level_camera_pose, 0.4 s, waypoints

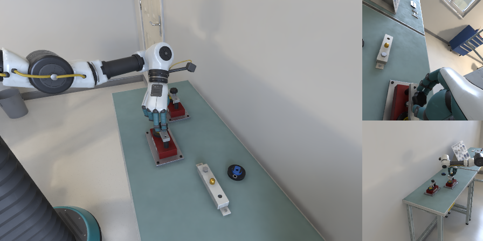R -63 432 530, 0 100 -1, -10 -1 -100, 26, tips 16 25 124, 24 67 125, 6 67 125, -10 43 56, -22 41 51. Base. Camera 548, 0 62 79, 100 0 0
R484608383500600499490499400026t500500500i500500500m500500500r500500500l500500500 B500500500

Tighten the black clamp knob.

R484608382500600500494500400013t499500500i500500501m500500501l501499501
